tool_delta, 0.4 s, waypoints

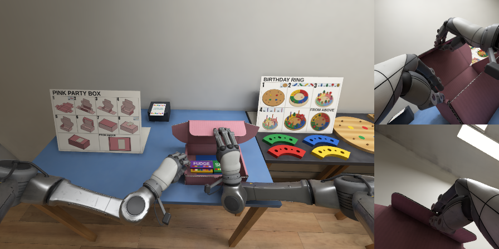R 114 410 417, -14 -17 97, -1 -98 -17, 0, tips 17 43 133, 26 57 136, 7 58 136, -12 58 133. L -8 525 351, 42 67 61, -38 74 -55, 3, tips 17 -41 134, 25 -61 136, 7 -61 136, -11 -61 132. Base. Head 0 41. Camera 1426, 0 66 75, 100 0 0

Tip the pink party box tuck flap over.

R498493507494499499500t502515495i497490496m500493497r500496498 L500500499500500500505t499505502i500500500r500500499 B500500499
